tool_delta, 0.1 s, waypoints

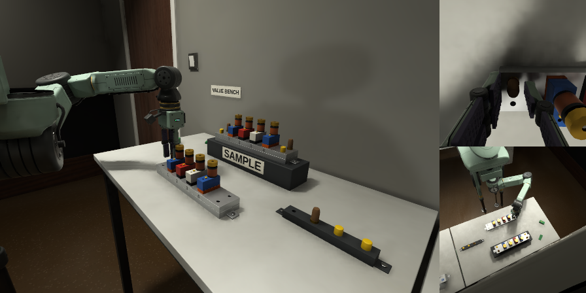R -158 258 702, 0 100 0, 65 0 -76, 30. Base. Camera 1175, 0 32 95, 100 -1 0

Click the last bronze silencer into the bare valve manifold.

R500500473500500500500 B500500500
